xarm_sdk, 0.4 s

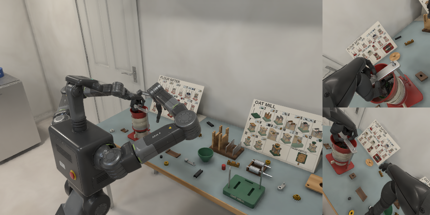R 489 -25 272, -2 1 -100, 91 42 -1, 96, tips 13 -27 114, 21 122 114, 4 122 115, -13 123 111, -29 119 91. L 528 224 218, 14 -3 -99, -99 0 -14, 11, tips 17 -28 107, 18 -63 108, 6 -45 62, -10 -43 56, -22 -42 51. Base. Camera -407 -965 991, 61 64 -46, 70 -71 -6
right.set_servo_cartesian([488.8, -24.5, 271.7, -179.3, -0.8, 114.8])
right.set_gripper_position(850)
right.move_thumb(13.1, -27.4, 113.7)
right.move_index(21.3, 121.6, 114.1)
right.move_middle(4.2, 122.1, 114.8)
right.move_ring(-12.6, 122.7, 111.5)
right.move_little(-28.7, 118.7, 90.5)
left.set_servo_cartesian([527.9, 223.6, 217.7, -172.0, -1.6, -90.0])
left.set_gripper_position(100)
left.move_thumb(16.7, -27.6, 107.4)
left.move_index(18.4, -63.0, 108.1)
left.move_middle(6.1, -44.7, 62.4)
left.move_ring(-10.0, -43.3, 55.7)
left.move_little(-21.8, -42.1, 50.6)
base.move(0.0, 0.0, 0.0)

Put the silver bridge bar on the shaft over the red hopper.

right.set_servo_cartesian([488.7, -24.7, 271.9, -179.3, -0.8, 114.8])
right.move_thumb(15.0, -28.2, 112.9)
right.move_index(21.3, 121.8, 113.3)
right.move_ring(-12.5, 122.3, 111.8)
right.move_little(-28.9, 118.6, 90.6)
left.set_servo_cartesian([528.3, 223.3, 216.4, -172.1, -1.5, -90.2])
left.set_gripper_position(144)
left.move_thumb(16.2, -23.3, 107.9)
left.move_index(17.1, -66.4, 108.1)
left.move_middle(6.1, -44.0, 63.0)
left.move_ring(-10.3, -42.7, 55.9)
left.move_little(-21.4, -42.1, 50.5)
base.move(0.1, 0.1, 0.0)
